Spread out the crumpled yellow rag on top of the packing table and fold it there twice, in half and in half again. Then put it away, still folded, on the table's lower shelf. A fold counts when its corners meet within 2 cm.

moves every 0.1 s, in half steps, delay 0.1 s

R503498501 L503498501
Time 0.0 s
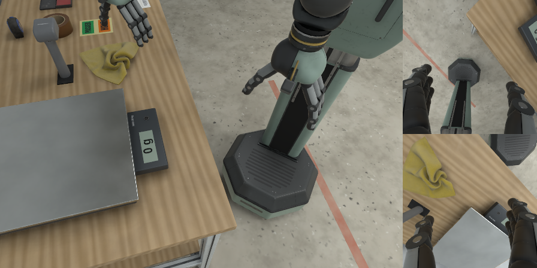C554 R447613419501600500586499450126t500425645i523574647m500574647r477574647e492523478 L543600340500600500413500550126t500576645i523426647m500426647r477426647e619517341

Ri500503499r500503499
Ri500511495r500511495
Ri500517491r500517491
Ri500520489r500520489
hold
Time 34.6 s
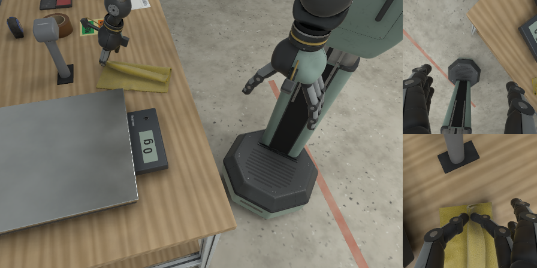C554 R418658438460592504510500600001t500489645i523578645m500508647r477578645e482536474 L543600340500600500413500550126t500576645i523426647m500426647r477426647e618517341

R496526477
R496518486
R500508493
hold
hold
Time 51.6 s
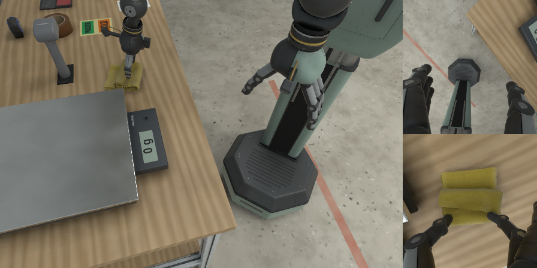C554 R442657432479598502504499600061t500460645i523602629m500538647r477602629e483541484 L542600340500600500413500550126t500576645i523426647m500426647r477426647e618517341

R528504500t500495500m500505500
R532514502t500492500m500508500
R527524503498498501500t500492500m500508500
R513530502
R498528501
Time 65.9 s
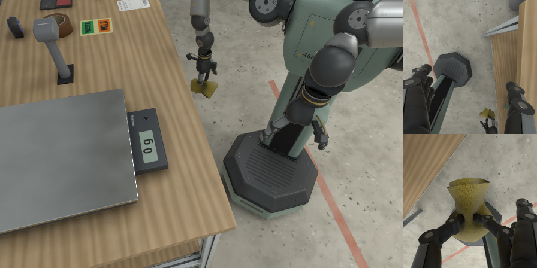C554 R512722482505600498545500589010t500484644i523585642m500512646r477584643e503579514 L561638343500600500400500500126t500576645i523426647m500426647r477426647e635549334

R503538501e500540500 L504536502e498540501
R503538501e500540500 L503538501e498540501
R501536502e500540500 L503538501e498540501
R503538501e500540500 L503538501e497540502
R503540501e497542499 L503540501e498542501
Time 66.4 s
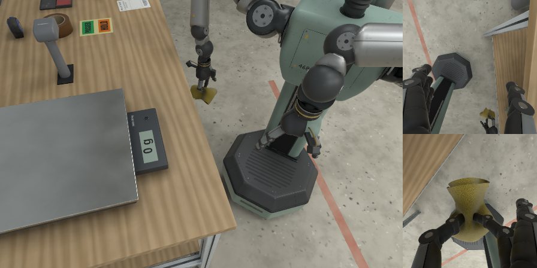C554 R512733482505600498545500589010t500484644i523585642m500512646r477584643e504589514 L561648343500600500400500500126t500576645i523426647m500426647r477426647e635560334

R502540499e499542498 L503540501e498542501
R500542500e498544501 L503544501e497544499
R501540502e498544501 L503542501e497542499
R503538501e499540498 L503538501e498540501
R503536501e502538499 L503536501e499540503
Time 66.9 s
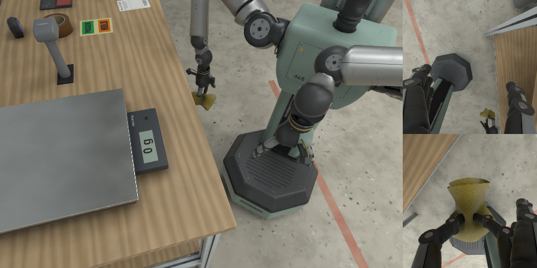C554 R512744482505600498545500589010t500484644i523585642m500512646r477584643e503601514 L561660343500600500400500500126t500576645i523426647m500426647r477426647e635571334

R503540501e500542500 L503540501e498542501
R501538502e500542500 L503538501e498540501
R500540500e498542501 L503540501e497540499
R502538499e500540500 L503538501e498540501
R503540501e499542498 L503542501e498542501
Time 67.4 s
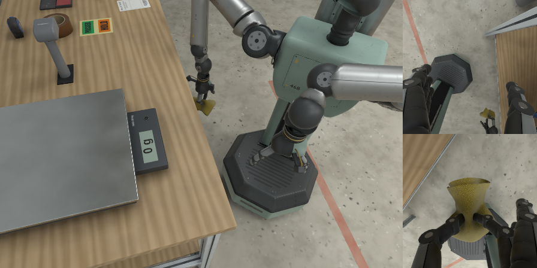C554 R512757482505600498545500589010t500484644i523585642m500512646r477584643e503614514 L561672343500600500400500500126t500576645i523426647m500426647r477426647e635584334

R503540501e500542500 L503540501e498542501
R503538501e500542500 L503538501e498542501
R500540500e500542500 L503540501e498542501
R500540500e500544500 L503540501e498542501
R502540499e500542500 L503540501e498542501
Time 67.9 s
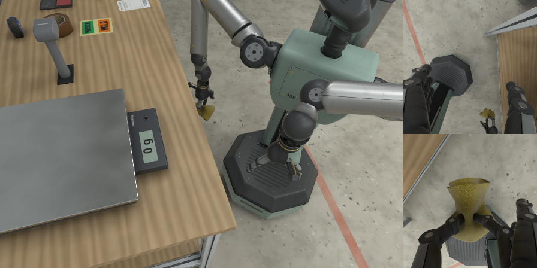C554 R512767482505600498545500589010t500484644i523585642m500512646r477584643e504623514 L561682343500600500400500500126t500576645i523426647m500426647r477426647e635594334

R503542501e497544499 L503542501e497544499
R501540502e499542498 L503542501e497542499
R501538502e500540500 L503538501e497540502
R502536499e503538501 L503536501e497540502
R502534499e505536501 L503534501e498540504
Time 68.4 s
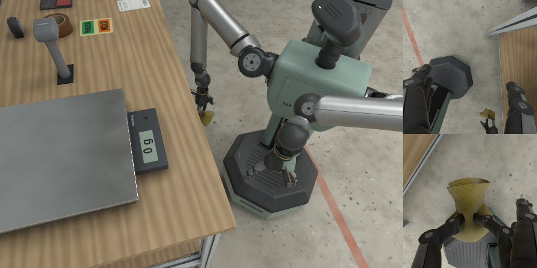C554 R512778482505600498545500589010t500484644i523585642m500512646r477584643e504635514 L561694343500600500400500500126t500576645i523426647m500426647r477426647e635605334

R500526500e507530500 L500526500e499534505
R501520502e504522500 L503520501e498526504
R501514502e500516500 L503514501e498516501
R501508502e498510501 L503508501e498508501
hold
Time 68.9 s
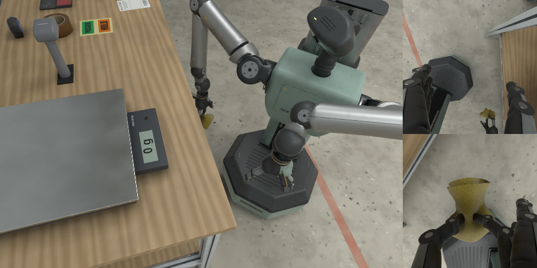C554 R512784482505600498545500589010t500484644i523585642m500512646r477584643e505642514 L561700343500600500400500500126t500576645i523426647m500426647r477426647e635613335

hold
hold
hold
Re513508514
Re530516531
Re538522538
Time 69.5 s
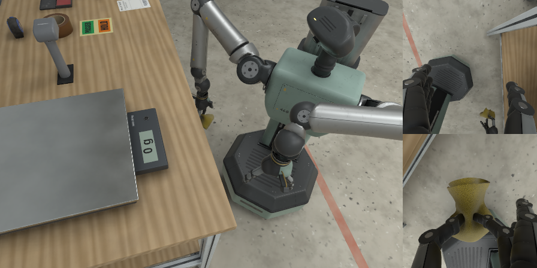C554 R512785482504600498545500589010t500484644i523585642m500512646r477584643e506643515 L561700343500600500400500500126t500576645i523426647m500426647r477426647e635613335

R503498501500502500500e540526537
Re539526535
Re541532534
Re544536535
R503500501e544540532
